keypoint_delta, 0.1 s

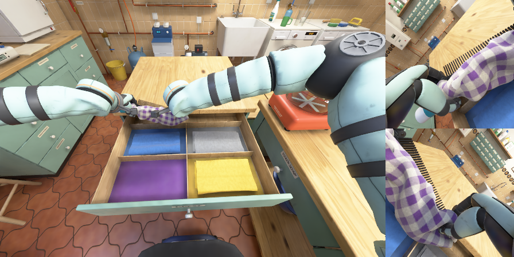R -51 358 386, -2 99 16, -10 -16 98, 1, tips 12 30 105, 18 44 106, 4 44 106. L -229 353 378, -1 99 16, 5 16 -99, 18, tips 14 -28 103, 18 -58 104, 3 -58 104. Base. Head -3 34. Camera 1245, 1 76 65, 100 -1 0

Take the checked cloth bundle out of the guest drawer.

R506500538500498514501499505t502513496i499491497m500495497 L506500539499496524500499493t500496500i500503499m500500500 B500500500 E500501
